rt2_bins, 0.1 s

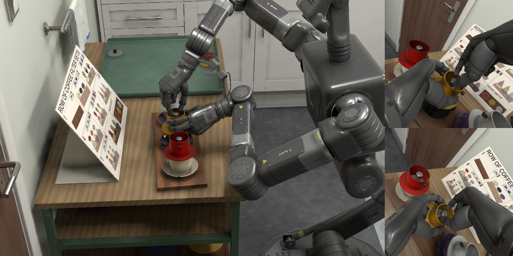R 511 -133 155, 0 -1 -100, 87 49 0, 8, tips 15 30 124, 16 64 125, 6 43 74, -10 40 66, -21 40 59. L 511 -133 118, 75 -51 -41, -56 -83 0, 50, tips 15 -13 124, 24 -78 125, 6 -79 125, -10 -43 56, -22 -42 51. Base. Camera 564 1388 1099, -6 -83 -56, -100 8 -2

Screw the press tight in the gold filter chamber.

0 128 128 128 128 129 156 233 128 128 128 128 128 128 128 128 128 128 128 128 128 128 128 128 128 128 128 128 128 160 128 128 128 128 128 128 128 128 128 128 128 128 128 128 128 128 128 128
